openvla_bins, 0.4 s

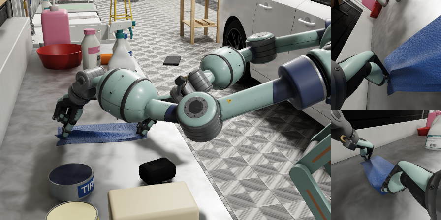R -71 61 1204, -43 89 -16, -74 -25 62, 0, tips 16 37 126, 17 51 126, 6 44 65, -10 41 58. L -293 65 1190, -34 92 18, 47 33 -82, 0, tips 15 -36 125, 17 -50 125, 6 -43 69, -10 -40 61. Camera 1419, -1 -93 -37

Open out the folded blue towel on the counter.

127 107 124 128 128 128 0 127 120 134 126 135 134 128 129 127 128 130 127 127 106 124 128 128 128 0 126 135 134 126 121 134 128 128 124 128 127 125
